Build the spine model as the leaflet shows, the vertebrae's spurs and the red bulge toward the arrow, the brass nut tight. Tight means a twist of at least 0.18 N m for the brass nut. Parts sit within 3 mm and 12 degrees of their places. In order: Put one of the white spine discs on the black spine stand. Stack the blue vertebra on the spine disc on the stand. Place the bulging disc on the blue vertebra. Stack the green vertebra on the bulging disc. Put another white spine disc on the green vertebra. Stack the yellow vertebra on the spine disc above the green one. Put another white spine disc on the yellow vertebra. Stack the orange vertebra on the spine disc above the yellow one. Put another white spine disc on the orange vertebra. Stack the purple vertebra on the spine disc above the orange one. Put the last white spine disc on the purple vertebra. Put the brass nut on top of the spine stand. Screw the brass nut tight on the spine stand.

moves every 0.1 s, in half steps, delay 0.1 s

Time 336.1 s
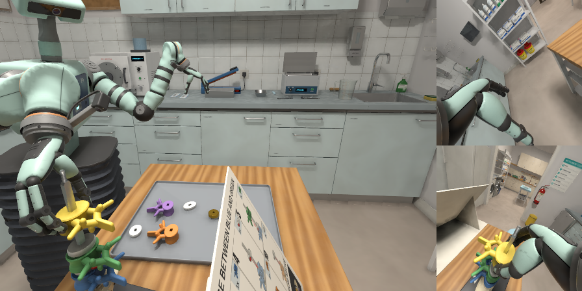C522 R449557320540591491481499402041t513512604i518565605m504565605e364535338 L476550538500600500402500482081t513510603i518411604m503410605e418567515

R497508502
R497508502
R497506502
R497506502
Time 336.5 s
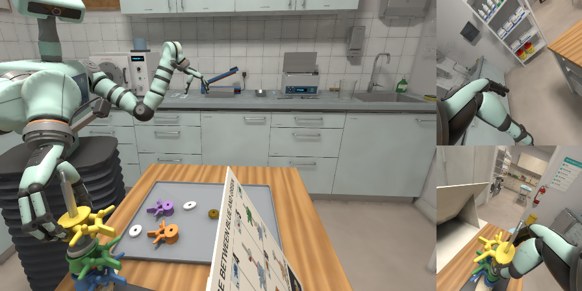C522 R449559320540591491481499402041t513512604i518565605m504565605e364536339 L476550538500600500402500482081t513510603i518411604m503410605e418567515

R497506502
R497508502
R497508502
R497506502
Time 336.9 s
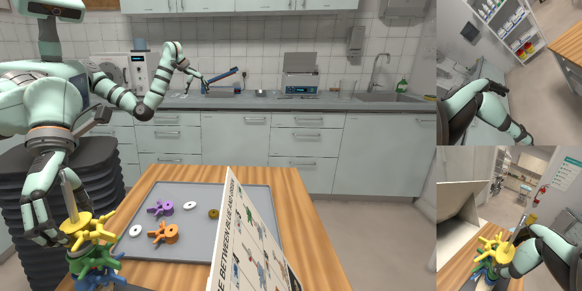C522 R449562320540591491481499402041t513512604i518565605m504565605e363537339 L476550538500600500402500482081t513510603i518411604m503410605e418567515

R497504502
R497502502
R497502502
hold
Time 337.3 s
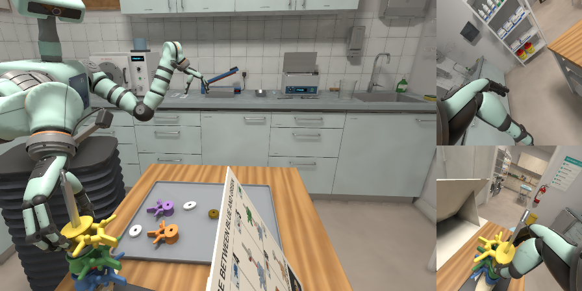C522 R449564320540591491481499402041t513512604i518565605m504565605e363538339 L476550538500600500402500482081t513510603i518411604m503410605e418567515

R497500502
hold
R497498502
R497500502
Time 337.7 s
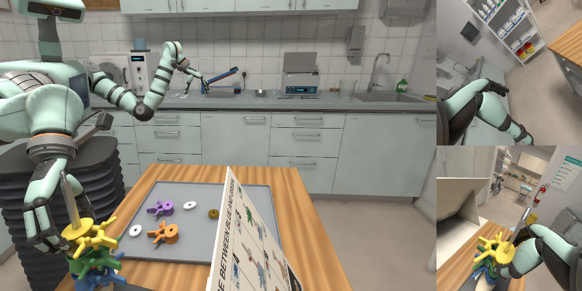C522 R449564320540591491481499402041t513512604i518565605m504565605e363538339 L476550538500600500402500482081t513510603i518411604m503410605e418567515

R497500502
R497500502
R497502502
R498496501
hold
